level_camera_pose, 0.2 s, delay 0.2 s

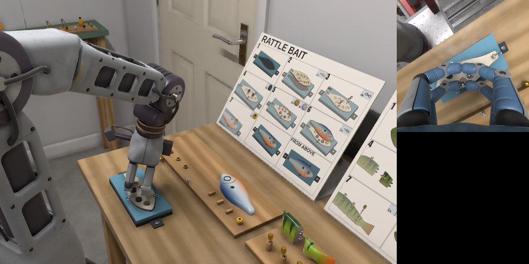R -136 553 705, -24 97 1, 1 0 100, 0, tips 18 -8 130, 18 5 130, -18 11 130, -18 -12 131. Camera 589, 0 50 86, 100 0 0
R466638426476597501501500600000t500500500i500500500m500500500r500500500

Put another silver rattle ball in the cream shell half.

R466639426476597500501500600000t500502499i500498499m500497499r500503499
